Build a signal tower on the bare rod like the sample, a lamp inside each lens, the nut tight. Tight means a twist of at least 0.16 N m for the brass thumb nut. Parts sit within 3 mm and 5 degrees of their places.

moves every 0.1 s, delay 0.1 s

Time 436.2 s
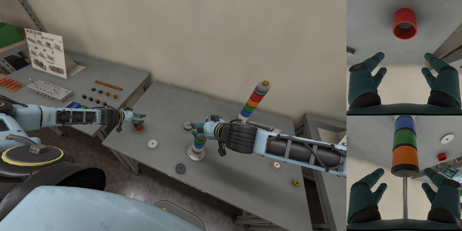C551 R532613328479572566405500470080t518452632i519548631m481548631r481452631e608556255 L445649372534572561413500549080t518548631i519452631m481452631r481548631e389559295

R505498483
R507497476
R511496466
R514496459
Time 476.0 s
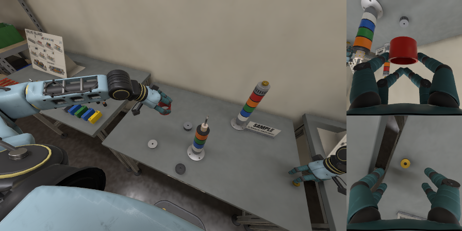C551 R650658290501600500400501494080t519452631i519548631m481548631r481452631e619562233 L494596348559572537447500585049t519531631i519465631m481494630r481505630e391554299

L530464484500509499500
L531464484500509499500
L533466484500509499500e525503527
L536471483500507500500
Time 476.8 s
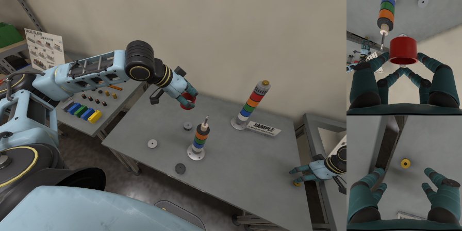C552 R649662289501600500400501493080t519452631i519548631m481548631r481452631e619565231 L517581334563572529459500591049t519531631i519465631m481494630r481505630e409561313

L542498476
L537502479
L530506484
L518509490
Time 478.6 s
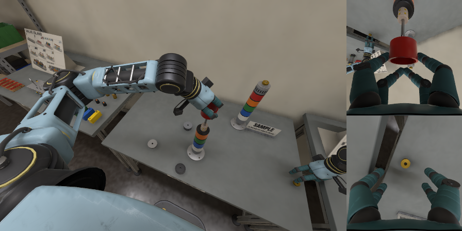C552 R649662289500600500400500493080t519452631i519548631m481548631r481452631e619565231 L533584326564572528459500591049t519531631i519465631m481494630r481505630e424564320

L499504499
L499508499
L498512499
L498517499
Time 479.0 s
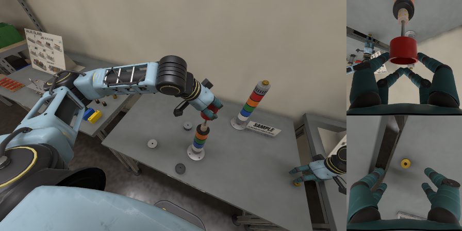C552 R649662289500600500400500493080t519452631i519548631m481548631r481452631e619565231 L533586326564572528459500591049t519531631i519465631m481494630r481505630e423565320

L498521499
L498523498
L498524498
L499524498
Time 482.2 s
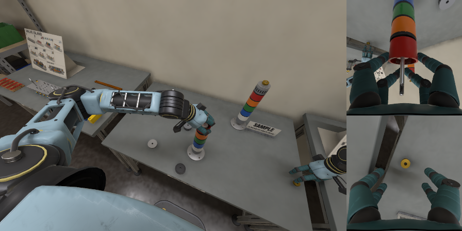C552 R649662289500600500400500493080t519452631i519548631m481548631r481452631e619565231 L532608326564572528459501591049t519531631i519465631m481494630r481505630e421575316

L499501499
L499501499
L498501499
L498502499
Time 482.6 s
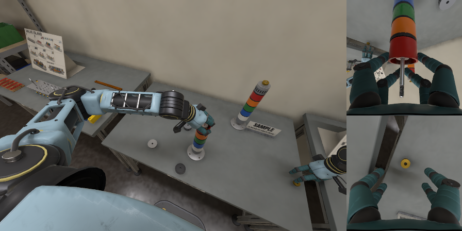C552 R649662289500600500400500493080t519452631i519548631m481548631r481452631e619565231 L532609326564572528459500591049t519531631i519465631m481494630r481505630e421575316

hold
L499502499
hold
L499502499
L499503499
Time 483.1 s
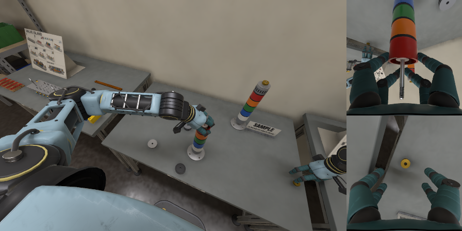C552 R649662289500600500400500493080t519452631i519548631m481548631r481452631e619565231 L532610326564572528459500591049t519531631i519465631m481494630r481505630e421575316

hold
L499499500
L499499500
hold
hold
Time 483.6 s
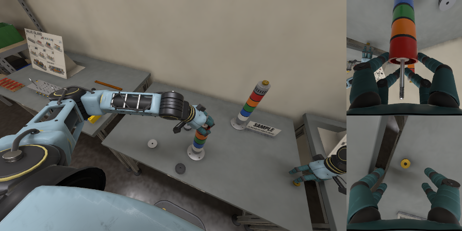C551 R650658290500600500400500494080t519452631i519548631m481548631r481452631e619561233 L533605328564572527460500592049t519531631i519465631m481494630r481505630e422571320

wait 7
Lt500492499i500513498m500511495r500489495
Lt500499500i500502500m500502499r500498499
Lt500502500i500498500m500498500r500502500
L499500499t500504500i500497500m500496500r500504500
Lt500508500i500493500m500489500r500511500
Lt500520500i500480499m500466500r500534500
Lt500518500i500481500m500463500r500538500
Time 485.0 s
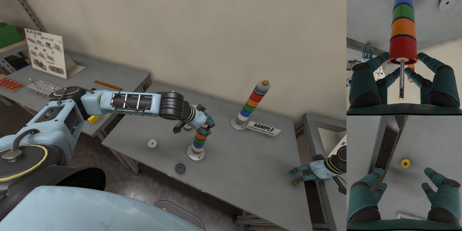C552 R649662289500600500400500493080t519452631i519548631m481548631r481452631e619565231 L532610326564572528459500591062t519538631i519460631m481486631r481513631e421575316

Lt500509500i500490500
Lt500499500i500501500m500485499
Li500506500
Lr500503500
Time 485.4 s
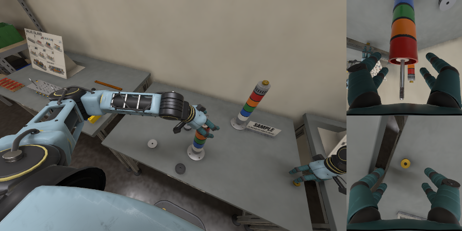C552 R649662289500600500400500493080t519452631i519548631m481548631r481452631e619565231 L532610326564572528459500591088t519551631i519446631m481454631r481545631e421575316

hold
Li500502500
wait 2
L497502498
L494505497
L489511495
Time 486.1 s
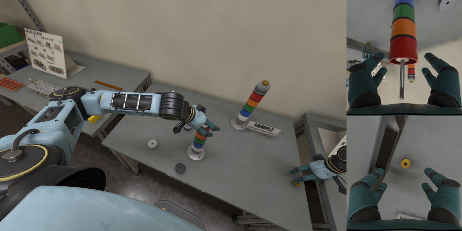C552 R649662289500600500400500493080t519452631i519548631m481548631r481452631e619565231 L532610326564572528459500591081t519549631i519452631m481452631r481548631e420575316

L484517493
L478524491
L473529489
L472532487
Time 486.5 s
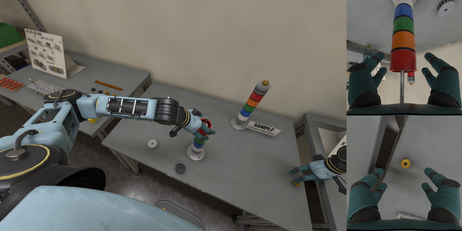C552 R649662289500600500400500493080t519452631i519548631m481548631r481452631e619565231 L527616324564572528459500591081t519549631i519452631m481452631r481548631e414577312

L473533485500501501500
L476534484
L480536484
L484537483500501500500
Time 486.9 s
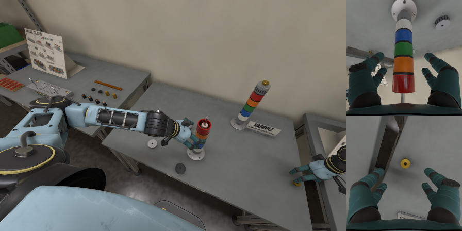C552 R649662289500600500400500493080t519452631i519548631m481548631r481452631e619565231 L519626320564572528460500592081t519549631i519452631m481452631r481548631e408578308

L488538483500502500500
L490539481
L491540480500502500500
L491540479
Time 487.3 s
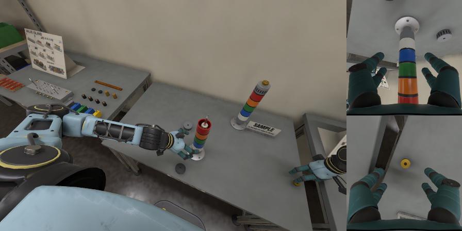C552 R649662289500600500400500493080t519452631i519548631m481548631r481452631e619566231 L515640313564572527462500592081t519549631i519452631m481452631r481548631e405583303

L490540480
L489540481500501500500
L489540482500501500500
L491541483
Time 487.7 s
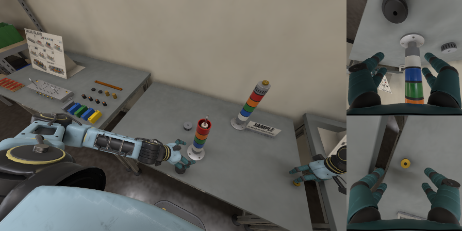C552 R649662289500600500400500493080t519452631i519548631m481548631r481452631e619566231 L512654307565572526463500593081t519549631i519452631m481452631r481548631e404589298

L493541485500501500500
L496539489
L497534494
L498525497
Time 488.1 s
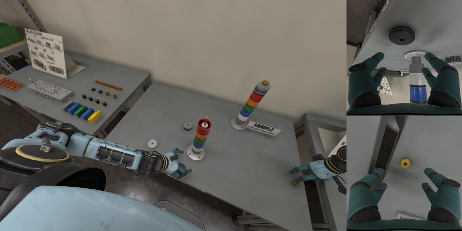C551 R650658290500600500400500494080t519452631i519548631m481548631r481452631e619561233 L511661306565572524465500594081t519549631i519452631m481452631r481548631e406589299

L498517498
hold
L499504499
hold
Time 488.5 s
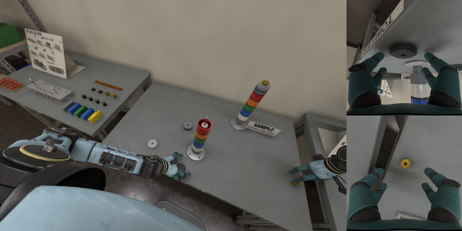C551 R650658290500600500400500494080t519452631i519548631m481548631r481452631e619561233 L511669305565572524465500594081t519549631i519452631m481452631r481548631e408592297

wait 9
L500500500
hold
hold
L500500499
L500501499
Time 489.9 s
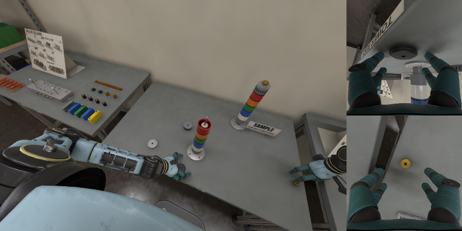C551 R650658290500600500400500494080t519452631i519548631m481548631r481452631e619561233 L511669305565572524465500594081t519549631i519452631m481452631r481548631e408593297

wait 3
L499501499
hold
hold
L499501499t500499500
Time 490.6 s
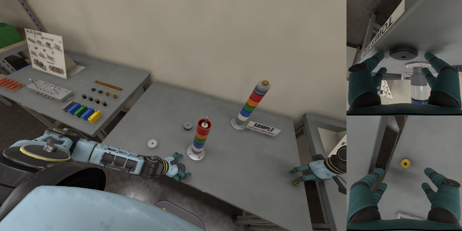C551 R650658290500600500400500494080t519452631i519548631m481548631r481452631e619561233 L511669305565572524465500594080t518548631i519452631m481452631r481548631e408593297

L499500499
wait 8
Lt501499500
hold
Lt500495500i500505500m500505500r500495500
hold
Lt500495500m500505500r500495500
Lt500495500i500505500m500505500r500495500
Lt500495500i500505500m500505500r500495500
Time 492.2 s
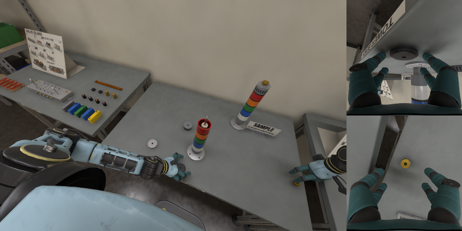C551 R650658290500600500400500494080t519452631i519548631m481548631r481452631e619561233 L511669305565572524465500594071t518543631i519456631m481457631r481543631e408593297

Lt500495500i500505500m500505500r500495500
Lt500495500i500505500m500505500r500495500
Lt500495500i500505500m500505500r500495500
Lt500495500i500505500m500505500r500495500
Lt500495500i500505500m500505500r500495500
Lt500495500i500505500m500505500r500495500
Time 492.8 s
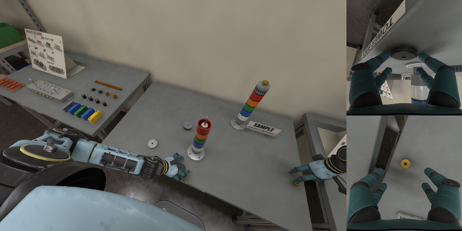C551 R650658290500600500400500494080t519452631i519548631m481548631r481452631e619561233 L511669305565572524465500594057t518535631i519462631m481466631r481534631e408593297

Lt500495500i500505500m500505500r500495500
Lt500495500i500501500m500505500r500495500
Lt500495500i500499500m500505500r500495500
Lt501500500m500505500r500495500
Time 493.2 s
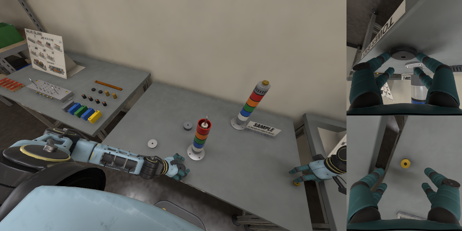C551 R650658290500600500400500494080t519452631i519548631m481548631r481452631e619561233 L511669305565572524465500594051t518532631i519464631m481471631r481530631e408593297

Lm500505500r500495500
Lm500505500r500495500
Lt500501500m500505500r500494500
L499500500m500505500r500495500
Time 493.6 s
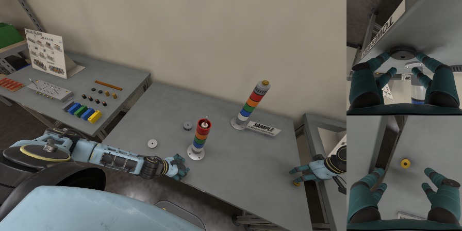C551 R650658290500600500400500494080t519452631i519548631m481548631r481452631e619561233 L511669305565572524465500594053t518531631i519463631m481477631r481523631e408593297

Lm500505500r500495500
Lm500505500r500495500
Lm500505500r500495500
Lm500505500r500495500
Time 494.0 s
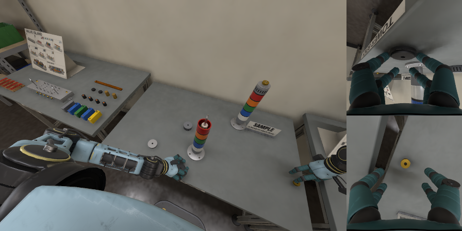C551 R650658290500600500400500494080t519452631i519548631m481548631r481452631e619561233 L511669305565572524465500594053t518532631i519463631m481483631r481517631e408593297

Lm500505500r500495500
Lm500505500r500495500
Lm500505500r500495500
Lm500505500r500495500
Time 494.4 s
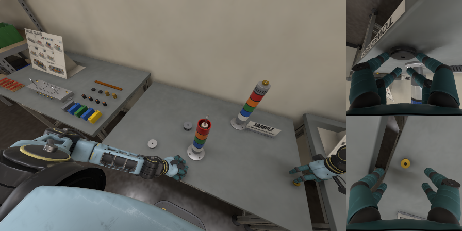C551 R650658290500600500400500494080t519452631i519548631m481548631r481452631e619561233 L511669305565572524465500594053t518532631i519463631m481488631r481512631e408593297

Lm500505500r500495500
Lm500505500r500495500
Lt500499500i500501500m500501499r500499499
Lt500496500i500506500m500504498r500495498
Lm500504498
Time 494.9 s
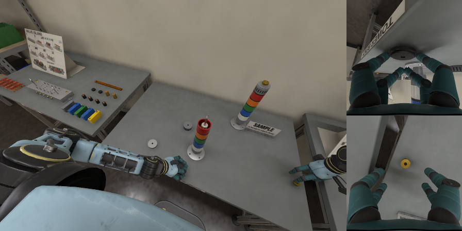C551 R650658290500600500400500494080t519452631i519548631m481548631r481452631e619561233 L511669305565572524465500594051t518531631i519464631m481493631r481507631e408593297

hold
Lt500496499i500506499
Lm500504498
L500498500
L499495500
L496491503
L491488508
L484488515501499499500
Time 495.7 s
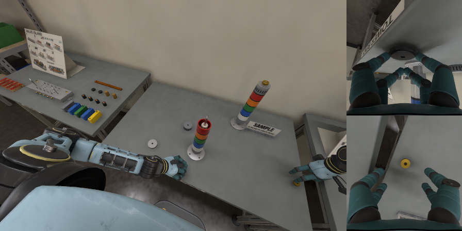C551 R650658290500600500400500494080t519452631i519548631m481548631r481452631e619561233 L510668305565572524465500594050t518530631i519464631m481493630r481506631e407591298

L478491521500496499500
L473494524500494499500
L471496525500493500500
L469497525500493500500
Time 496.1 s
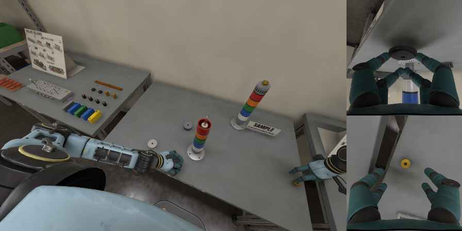C551 R650658290500600500400500494080t519452631i519548631m481548631r481452631e619561233 L503665312565571527461500592050t518530631i519464631m481493630r481506631e402585297

L469497524500493500500
L470496525500493500500
L471496525500493500500
L471496526501493500500
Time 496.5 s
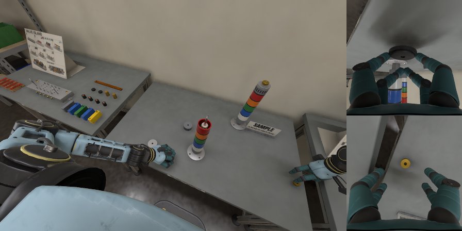C551 R650658290500600500400500494080t519452631i519548631m481548631r481452631e619561233 L493664321562572532454501589050t518530631i519464631m481493630r481506631e397579296

L471497525501493500500
L470498525501493500500
L470499525500494500500
L469499526500494500500
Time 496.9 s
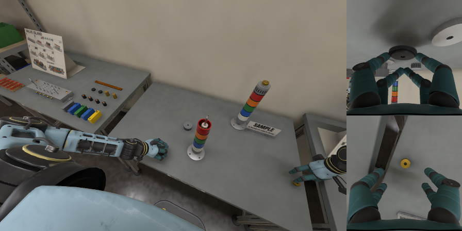C551 R650658290500600500400500494080t519452631i519548631m481548631r481452631e619561233 L484663330559571537447500585050t518530631i519464631m481493630r481506631e393575295

L470499526500495499500
L471501523500496500500
L475503520
L482505514
